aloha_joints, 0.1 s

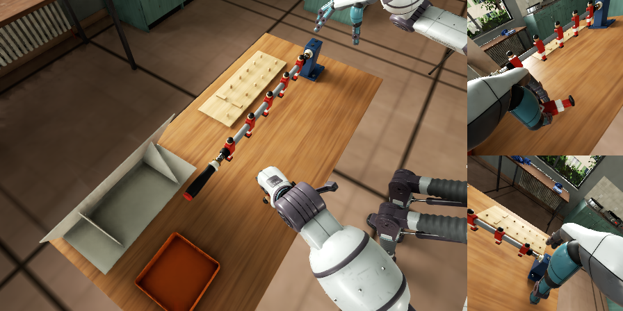R joints 113 33 -48 120 57 -115 63, 690 -75 1064, 0 0 -100, 100 0 0, 119, tips 21 -14 152, 30 130 154, 6 130 155. L joints 6 76 38 115 95 -66 -4, 584 492 867, -7 -17 -98, -93 38 1, 24, tips 21 -33 153, 31 -77 155, 6 -78 154. Torso joints 288. Camera 502 851 1619, 30 -45 -84, -82 -57 1
[0.106, 1.327, 0.657, 2.007, 1.659, -1.148, -0.065, 0.20, 0.021, -0.033, 0.153, 0.031, -0.077, 0.155, 0.006, -0.078, 0.154, 1.968, 0.572, -0.835, 2.087, 0.987, -2.010, 1.107, 1.00, 0.021, -0.014, 0.152, 0.030, 0.130, 0.154, 0.006, 0.130, 0.155, 0.288]

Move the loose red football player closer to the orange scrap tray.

[0.081, 1.328, 0.725, 2.075, 1.451, -1.219, 0.005, 0.08, 0.024, -0.060, 0.145, 0.030, -0.058, 0.148, 0.006, -0.070, 0.151, 1.968, 0.572, -0.835, 2.087, 0.986, -2.010, 1.107, 1.00, 0.021, -0.014, 0.152, 0.030, 0.130, 0.154, 0.006, 0.130, 0.155, 0.288]
